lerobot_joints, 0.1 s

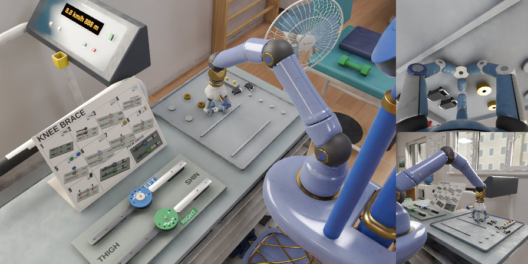R joints 11 48 1 82 -1 50 -40, 597 -99 4, 1 1 -100, 86 50 1, 24, tips 0 -21 132, 16 9 132, -17 10 132. Torso joints 538. Base. Camera -133 888 1138, 44 -53 -72, -76 -65 1
{"j1.pos": 11.5, "j2.pos": 48.1, "j3.pos": 1.3, "j4.pos": 82.2, "j5.pos": -0.8, "j6.pos": 49.6, "j7.pos": -40.3, "grip.pos": 17, "thumb_x.pos": 0.0, "thumb_y.pos": -21.1, "thumb_z.pos": 132.0, "index_x.pos": 16.2, "index_y.pos": 9.1, "index_z.pos": 132.0, "middle_x.pos": -17.0, "middle_y.pos": 9.7, "middle_z.pos": 132.3, "t1.pos": 538.3, "forward.pos": 0.0, "left.pos": 0.0, "turn_left.pos": 0.0}

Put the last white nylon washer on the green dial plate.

{"j1.pos": 11.5, "j2.pos": 47.9, "j3.pos": 1.3, "j4.pos": 82.1, "j5.pos": -0.8, "j6.pos": 49.8, "j7.pos": -40.3, "grip.pos": 6, "thumb_x.pos": 0.0, "thumb_y.pos": -18.1, "thumb_z.pos": 130.9, "index_x.pos": 12.3, "index_y.pos": 6.4, "index_z.pos": 130.0, "middle_x.pos": -12.2, "middle_y.pos": 6.8, "middle_z.pos": 130.1, "t1.pos": 538.2, "forward.pos": -0.1, "left.pos": 0.0, "turn_left.pos": 0.0}
